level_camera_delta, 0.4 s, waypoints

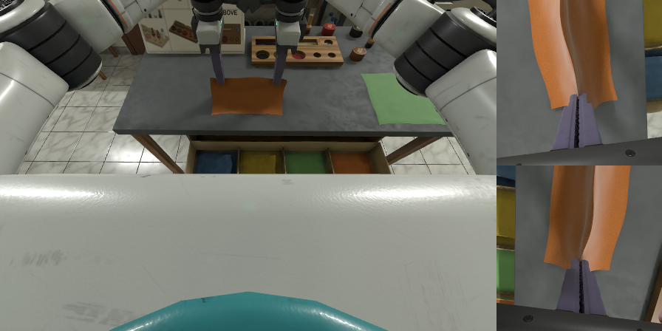R 92 373 470, 0 100 0, 3 0 100, 2. L -90 373 475, 0 100 0, -2 0 -100, 2. Base. Head 0 66. Camera 1257, 0 91 41, 100 0 0

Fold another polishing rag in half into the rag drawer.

R500461469499500500499 L500461468499500500499 B500500500
